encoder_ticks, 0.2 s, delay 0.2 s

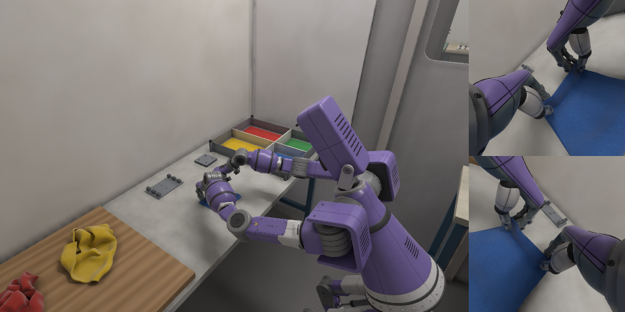R joints 101 10 -51 48 48 -57 4, 748 -52 831, 7 3 -100, 91 40 8, 2, tips 15 38 125, 21 55 126, 4 55 125, -13 55 122. L joints 104 14 -62 54 52 -58 15, 737 58 831, 5 -2 -100, -94 34 -5, 3, tips 15 -37 124, 21 -55 126, 4 -55 125, -13 -55 121. Torso joints 326. Base. Camera -66 855 1760, 52 -67 -52, -80 -60 -2
3202,2164,1466,2595,2594,1396,2093,2,15,38,125,21,55,126,4,55,125,-13,55,122,3231,2212,1346,2658,2634,1393,2220,3,15,-37,124,21,-55,126,4,-55,125,-13,-55,121,326,0,0,2048

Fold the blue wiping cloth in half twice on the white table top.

3194,2164,1466,2600,2570,1423,2119,35,15,19,125,21,74,125,4,74,125,-12,69,122,3220,2217,1347,2673,2602,1422,2254,34,15,-20,124,21,-74,125,4,-73,125,-13,-74,121,326,0,0,2048
